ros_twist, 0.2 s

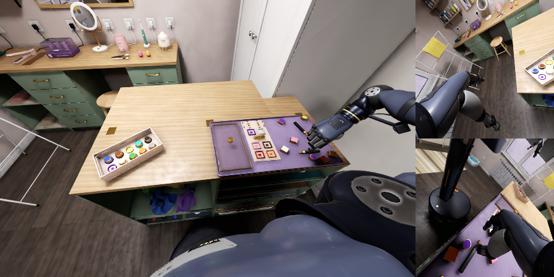R 255 -537 79, 0 1 -100, 1 100 1, 23, tips 15 20 125, 15 73 125, 6 44 74, -10 40 66, -22 39 60. L 381 421 309, 0 0 -100, -97 -26 0, 96, tips 15 12 123, 21 -106 124, 4 -106 125, -13 -107 122, -28 -104 102. Camera 120 -28 533, 58 -23 -78, -37 -93 0

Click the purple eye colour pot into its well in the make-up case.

right_twist: {linear: {x: -0.033, y: -0.066, z: -0.040}, angular: {x: 0.00, y: -0.01, z: 0.02}}
right_gripper: {position: 0.023}
right_thumb: {thumb_x: 0.000, thumb_y: 0.000, thumb_z: 0.000}
right_index: {index_x: 0.000, index_y: 0.000, index_z: 0.000}
right_middle: {middle_x: 0.000, middle_y: 0.000, middle_z: 0.000}
right_ring: {ring_x: 0.000, ring_y: 0.000, ring_z: 0.000}
right_little: {little_x: 0.000, little_y: 0.000, little_z: 0.000}
left_twist: {linear: {x: 0.000, y: -0.002, z: 0.001}, angular: {x: 0.00, y: 0.00, z: 0.00}}
left_gripper: {position: 0.096}
left_thumb: {thumb_x: 0.000, thumb_y: 0.000, thumb_z: 0.000}
left_index: {index_x: 0.000, index_y: 0.000, index_z: 0.000}
left_middle: {middle_x: 0.000, middle_y: 0.000, middle_z: 0.000}
left_ring: {ring_x: 0.000, ring_y: 0.000, ring_z: 0.000}
left_little: {little_x: 0.000, little_y: 0.000, little_z: 0.000}
